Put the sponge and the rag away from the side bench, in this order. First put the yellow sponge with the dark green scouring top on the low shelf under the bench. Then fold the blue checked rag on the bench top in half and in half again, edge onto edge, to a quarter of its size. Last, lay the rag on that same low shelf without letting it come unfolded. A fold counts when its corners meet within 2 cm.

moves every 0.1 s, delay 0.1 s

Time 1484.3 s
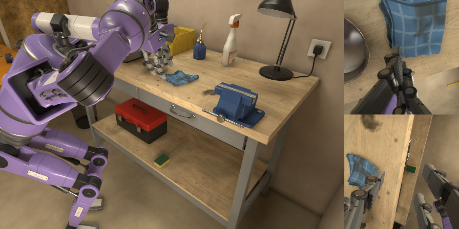C533 R491583462527592530436540435058e453552367 L491598523509599490569487429000e438564593

L507501499502518500500
L507501499502518500500
L507501499502518500500
L507501499501518500500
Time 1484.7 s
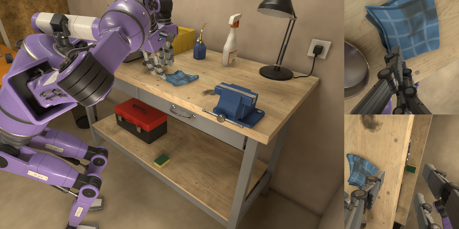C533 R491583462527592530436540435058e453552367 L494598522506599491548489413000e442565591

L507501499501517500500
L507500499502517499500
L507500499502518499500
L507501499502518500500
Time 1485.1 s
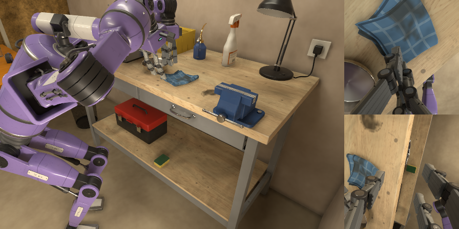C533 R491583462527592530436540435058e453552367 L497599522504600492522491403000e445567589

L507501499502517500500
L507501499502518500500
L507501499502518500500e505499495
Re498497500 L507501499501517500500
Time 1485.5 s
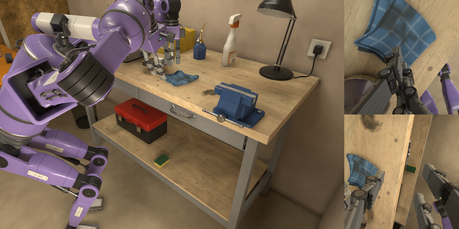C533 R491583462527592530436540435058e453552367 L500599521502600494494494400000e449568586

L507501499501517500500
L507501499502518499500
L507501499502518499500e505497494
L507500499502518500500e503495495
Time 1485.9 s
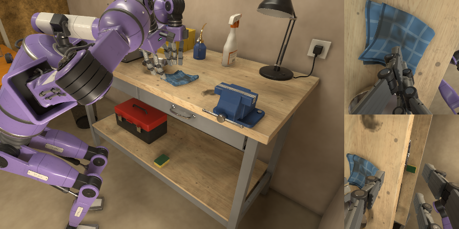C533 R491583462527592530436540435058e452551367 L503600521501600495468496405000e451568584

L507500499501517500500e504495494
L507501499501517500500e504498495
L507501499502518500500e504495494
L507501499502517500500e503493494
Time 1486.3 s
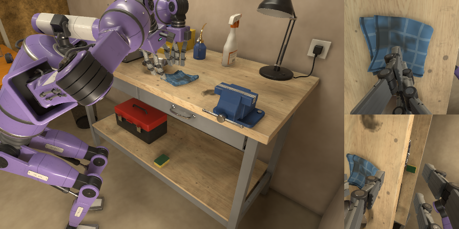C533 R491583462527592530436540435058e452552367 L507600521499600497443498418000e453566581

L505500499501514499500e502495496
L504500499501510499500
L502500500501506499500
L501501500500502500500
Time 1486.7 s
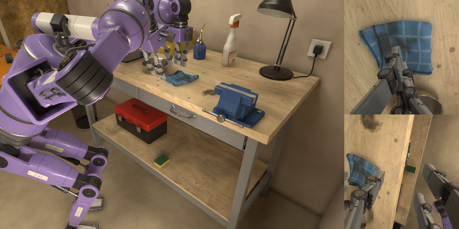C533 R491583462527592530436540435058e452551367 L509600520500600500427500432000e454564579

hold
hold
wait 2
L499500500
L499500499
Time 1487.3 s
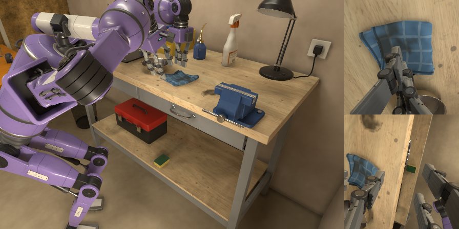C533 R491583462527592530436540435058e452551367 L509600520500600500425500433000e455564579

hold
hold
hold
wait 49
R504504500503500497500
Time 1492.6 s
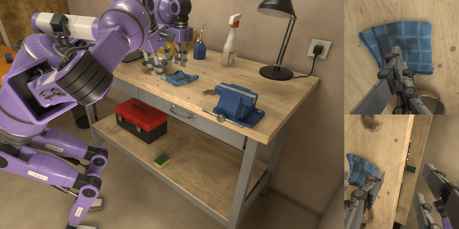C533 R491583462527592530436540435058e452551367 L509600520500600500425500433000e455564579

R509509500506500493497
R513514499509500491500
R516517500512499489495
R517518500513499488500
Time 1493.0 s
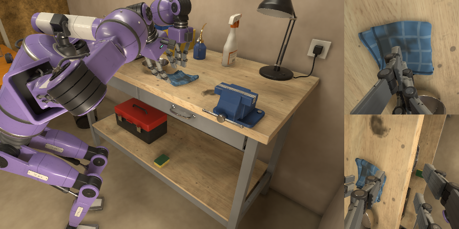C533 R496587463536584539441554440057e449555362 L509600520500600500425500433000e455564579

R517517500513499487500
R517517500513499487500
R516518500513499487497
R513519500513500487500
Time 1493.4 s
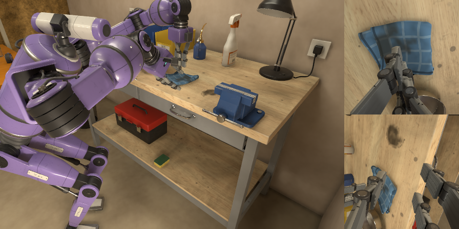C533 R504595463550567555454574451051e441563353 L509600520500600500425500433000e455564579

R510519500513500488500
R505519500513500488500
R501518500512499489500
R498512501508499493500
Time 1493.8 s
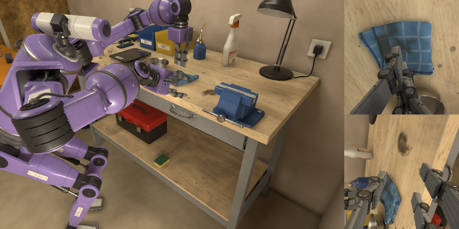C533 R507604463561545566469589467050e434569347 L509600520500600500425500433000e455564579

R498505501e498510496
Re501511498
Re501509498
Re502511499
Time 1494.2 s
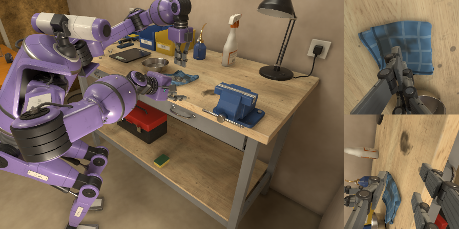C533 R507606463562539568473592471050e433574345 L509600520500600500425500433000e455564579

hold
Re501511498
Re501514497
Re502516498
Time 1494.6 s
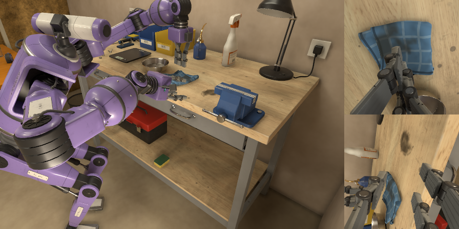C533 R507606463562539568473592471050e433578345 L509600520500600500425500433000e455564579

Re501517498 L500500500
Re502518499 Le500500500
Re503522499
Re503524499
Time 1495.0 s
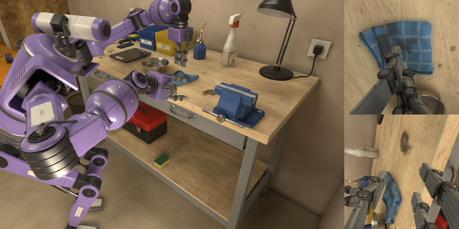C533 R507606463562539568473592471050e434585344 L509600520500600500425500433000e455564579

Re505528502
Re505533502
Re506535505
Re506537506
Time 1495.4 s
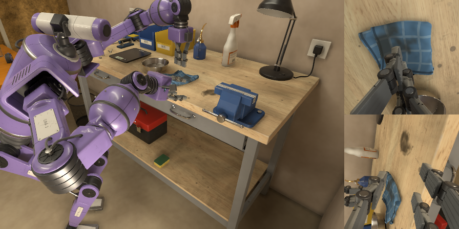C533 R507606463562539568473592471050e436597345 L509600520500600500425500433000e455564579

Re507539510
R500504501502500498497e502543510
R497512502507499493500e486547505
R495519502512500489500e471553502
